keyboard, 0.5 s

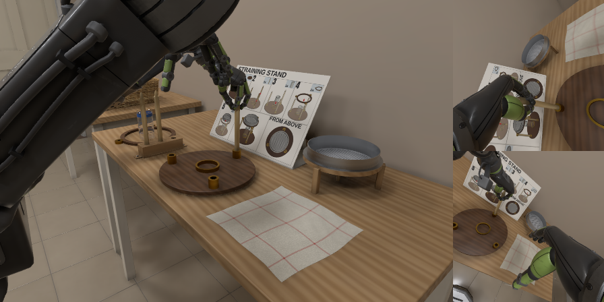R -65 95 593, 0 100 0, 82 0 58, 96, tips 15 -12 123, 21 106 124, 4 106 125, -13 107 122, -28 104 102. L 22 210 878, 11 97 22, -96 5 26, 0, tips 13 -41 123, 22 -47 122, 5 -65 128, -10 -43 57, -21 -41 52. Base. Camera 395, 0 38 93, 100 1 0

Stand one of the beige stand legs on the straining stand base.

L> f5 x1
